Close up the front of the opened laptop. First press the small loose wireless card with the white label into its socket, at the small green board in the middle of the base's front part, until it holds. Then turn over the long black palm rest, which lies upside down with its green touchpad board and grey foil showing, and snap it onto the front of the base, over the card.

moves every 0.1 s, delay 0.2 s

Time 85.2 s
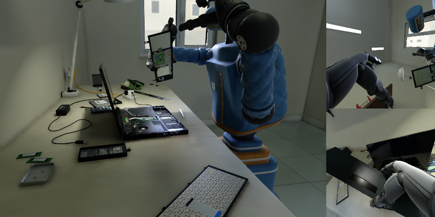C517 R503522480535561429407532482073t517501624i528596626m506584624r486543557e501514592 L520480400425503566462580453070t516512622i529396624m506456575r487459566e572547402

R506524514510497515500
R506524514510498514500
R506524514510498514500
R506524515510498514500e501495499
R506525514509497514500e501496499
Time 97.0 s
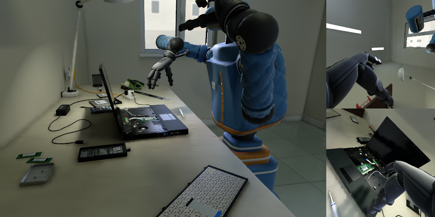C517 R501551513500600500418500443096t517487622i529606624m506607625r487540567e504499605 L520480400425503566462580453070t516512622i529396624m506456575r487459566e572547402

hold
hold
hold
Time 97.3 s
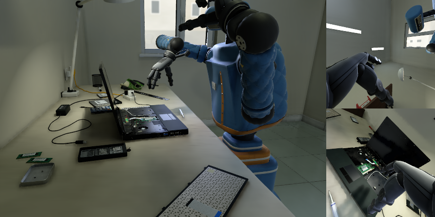C517 R501551513500600500418500443096t517487622i529606624m506607625r487540567e504499605 L520480400425503566462580453070t516512622i529396624m506456575r487459566e572547402

hold
hold
hold
hold
hold
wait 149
done
